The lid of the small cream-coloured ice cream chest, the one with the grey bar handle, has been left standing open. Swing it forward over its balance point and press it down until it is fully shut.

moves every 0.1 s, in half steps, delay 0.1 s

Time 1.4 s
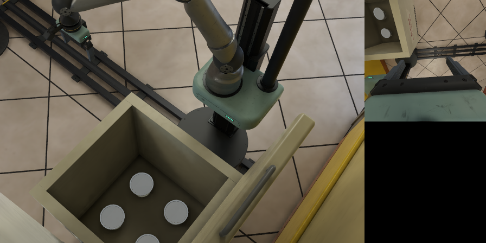C563 R420789464500600500422500563110e509721477

hold
R504496495
R514490488498500501500
R528480472497500502500
R542468457495500503495
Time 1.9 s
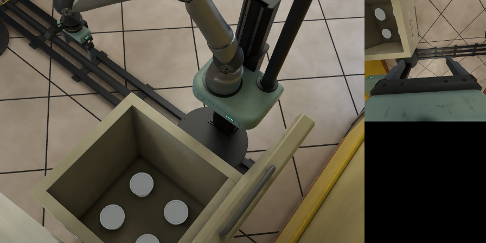C563 R422787462499600499422500563110e510721476

R555458443491502505500
R562452435490502506490
R566450430487500505500
R566448430487500505483
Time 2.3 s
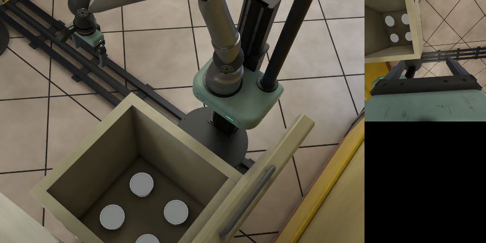C563 R434778449495600492423501563108e523715473

R565448433486502508500
R564448431486502508493
R563448429483502507500
R563448429483500507493
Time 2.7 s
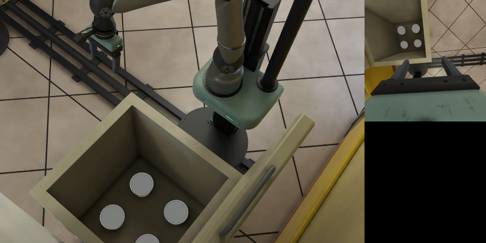C563 R449766434489598482423503564086e540711470

R566448430482500508500
R565448428482502508494
R563446429482502508500
R563446429483502510494
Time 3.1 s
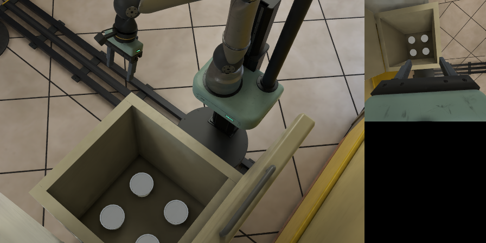C563 R463755418482594469424507564073e555710469

R564446431483502510500e565506493
R564446431480502509496e561508493
R563448429480502509500e555510496
R563448429483500510500e550510499
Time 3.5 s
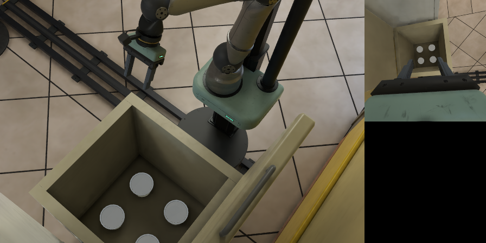C563 R477743403475587457424510565063e569711467

R546462448488500507500e530506508
R520482479e503500521
Re488496528
Re484496528
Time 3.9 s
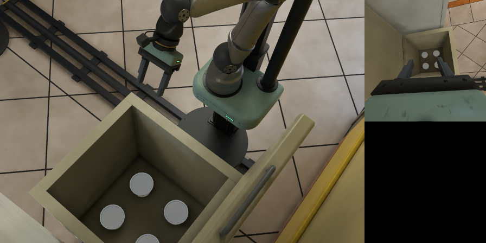C563 R485736394471582451424512564063e576712469

Re484496525
Re483498523
Re483498523
Re485498522
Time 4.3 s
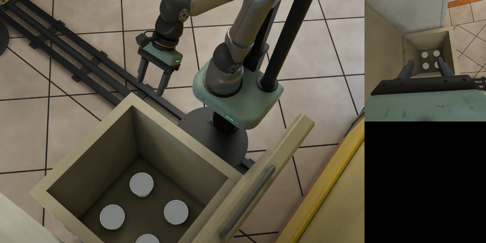C563 R485736394471582451424512564063e572711475

Re484498521
Re484500521
Re484500521
Re484500521
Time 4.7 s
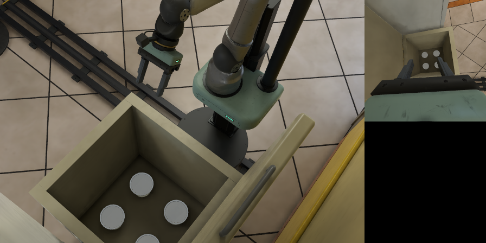C563 R485736394471582451424512564063e569711480

Re485500518
Re485500518
Re483500519
Re483500519
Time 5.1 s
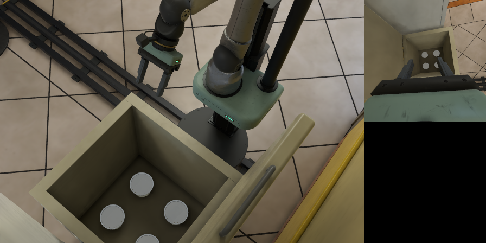C563 R485736394471582451424512564063e565711484

Re483500519
R502498496498500501497e482502517
R522482474493500504507e492502514
R548460447488502507500e502502508
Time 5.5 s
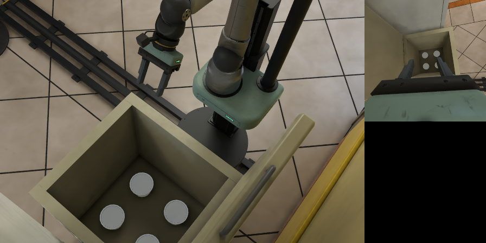C563 R485736393471582450424512564060e561711488

R565446433484502509500
R566446430484502509500
R564446431484502509500
R566448430484500509500
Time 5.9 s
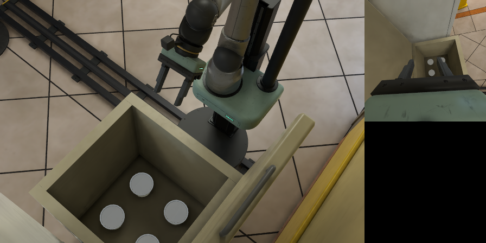C563 R499724379465573442424514564060e562711488

R566448430486500508500
R566450430487500505500
R566452430487500505500
R567450432490500506500
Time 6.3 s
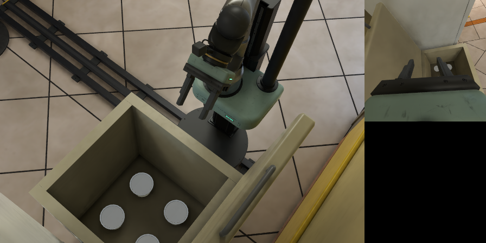C563 R514713363461565435424517563060e561710482

R568452429493500504500
R568456429495500503500
R568458429
R567460427
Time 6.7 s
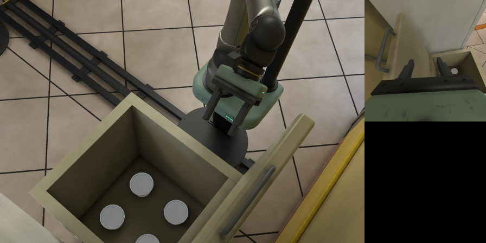C563 R529703348459561432424517562060e557710469

R566466423
R563472420
R554484421
R543500422
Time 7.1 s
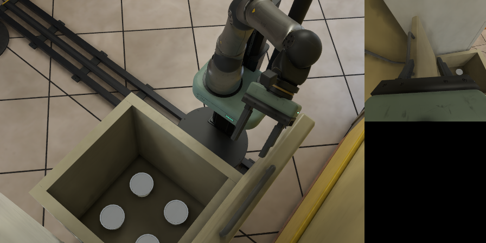C563 R543695331459561432424518562060e552714445

R526518432
R508532442
R496534454498500501500
R491534461
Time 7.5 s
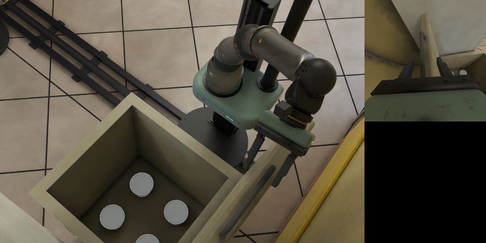C563 R547700317459561432424517562060e556722425

R489528472
R489522481
R496514489
hold
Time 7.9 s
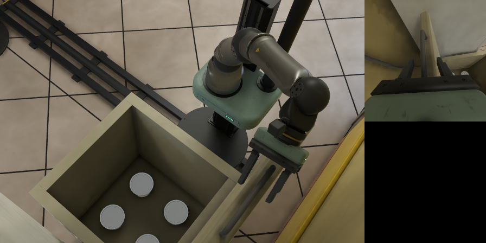C563 R545706312459561432424518562060e555723423

hold
hold
R500500500500500500460
R500500500500500500460
R498500501500500500460
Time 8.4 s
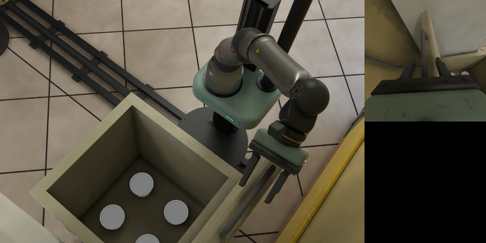C563 R545706311459560432424518562039e554723423

R500500500500500500486
R498500501
hold
R495500503
R487498510499500498496
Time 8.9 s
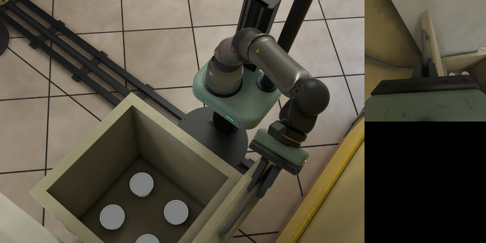C563 R545706311459560432424518562014e554723423

R471496521498500497505
R449494541496500493500
R432496555492500491500
R418496566491500489500
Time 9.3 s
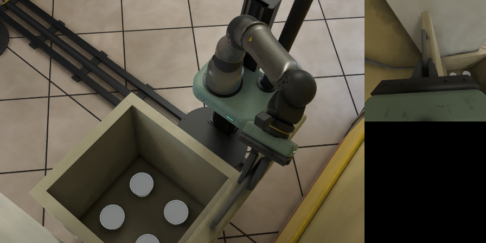C563 R539705317461560430424523561014e551719431

R413500569491500489500
R410506572490500487500
R408510573490500487500
R410514572491500489500
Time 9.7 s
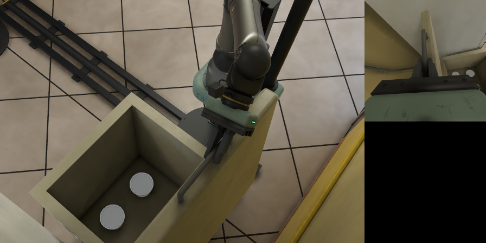C563 R520706332468558425427535559014e548712454

R413518569490500490500
R411524570489500488500
R413528569490500490500
R414534568490500490500
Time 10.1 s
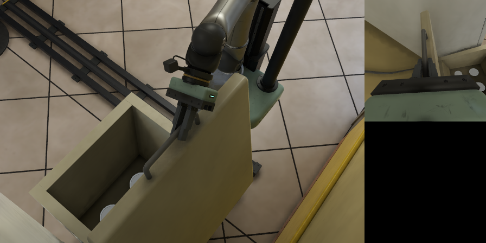C563 R502710347473555421431546556014e554710468

R416538567491500489500
R416542567491500489500
R420546565490500487500
R421550564489500488500
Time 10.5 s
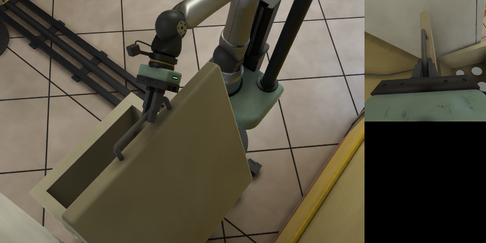C563 R484718361478551417436557552014e557710473

R422552561491502489500
R425556559491500489500
R425560559491500489500
R429564557491500489500
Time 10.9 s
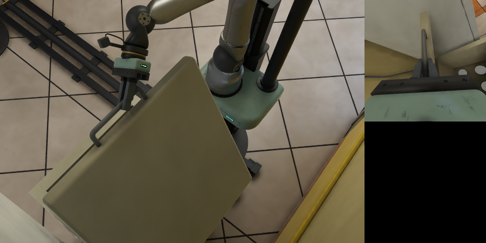C563 R467729374483546413442567547014e554710474

R431566553490502487500
R433570552490502487500
R435574551491500489500
R438576549491500489500
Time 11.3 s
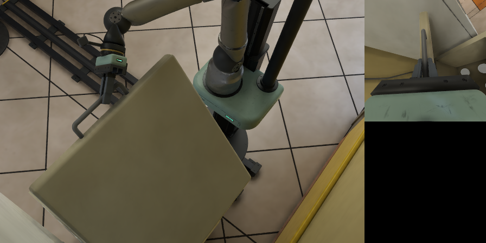C563 R452744387487540409449575541014e546710470

R442578547490500487500
R444580544490500487500
R446584543491500489500
R449586541491502489500
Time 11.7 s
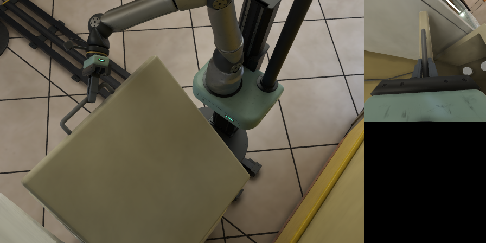C563 R439762397491534407456583535014e532713463

R451588540490502487500
R454590536490500487500
R457594534491500489500e413546481
R461596532491500489500e415550484
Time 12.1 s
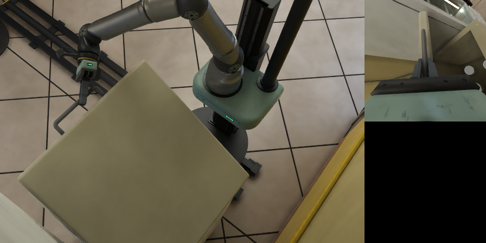C563 R429782405493528404465589528014e514720459

R464596530490500487500e414556491
R467598526490500487500
R468598525491502489500
R474600522491502489500
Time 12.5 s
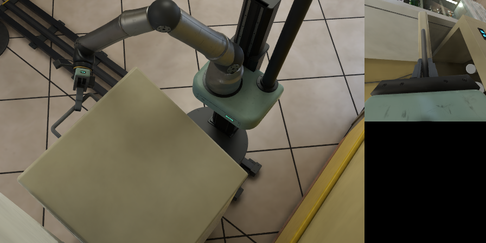C563 R421804412496521402474594521014e494733457

R474602519491500489500
R478604517490500487500
R481602515490500487500
R485594511491500489500e447582505
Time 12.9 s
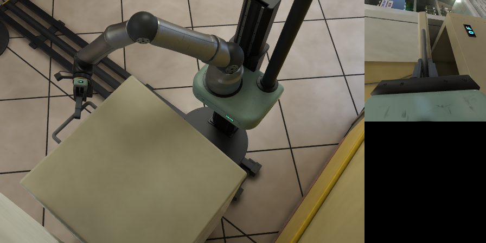C563 R416827416497513401483598513014e478750459

R489580509495502491500
R492566507496502493500
R496552505496500493500
R497538502497500495500
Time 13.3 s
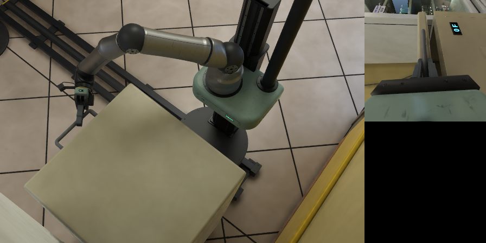C563 R414844417498508400490599508014e468766461

R497528502
R497520502499500498500
R497518502
R498516501499500498500
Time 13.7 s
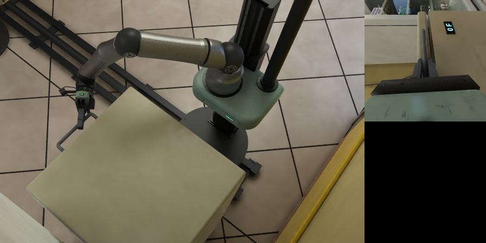C563 R414851418498506400492600506014e465773462

R498514501
R498512501
R498516501
hold
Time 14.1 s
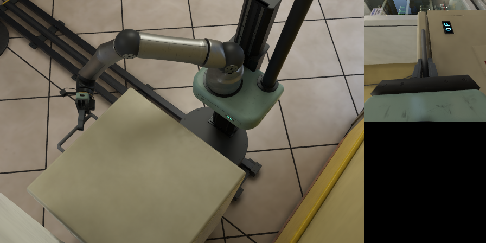C563 R414853418498505400493600505014e464776462

hold
R498510501500500500536
R498504504500500500540
R500494512500500500540
R502490524500500500526
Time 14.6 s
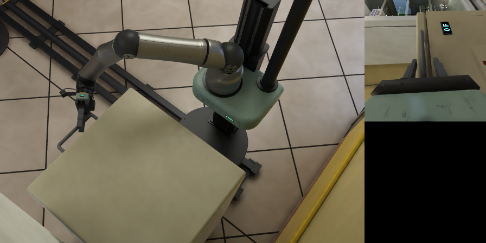C563 R413854418498505400493600505054e464776463

R500492544e500496516
R498486565500500500510e501494530
R496474578e503484558
R494464582500500500510e507478568
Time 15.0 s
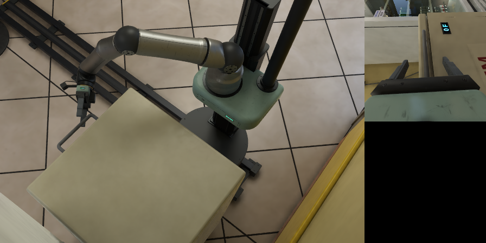C563 R413851428498505400493600506090e464775467

R490454579e512472569
R490446570500500500507e516470560
R487442563e518470556
R488444548500498500503e519472545
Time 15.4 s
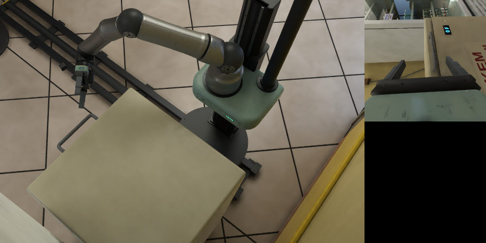C563 R411841445498506400493600506107e467769481

R491456533
R495474519
R498488508
hold
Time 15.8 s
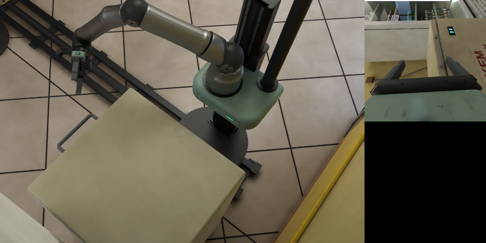C563 R409832453499506400493600506110e470764488

hold
hold
hold
hold
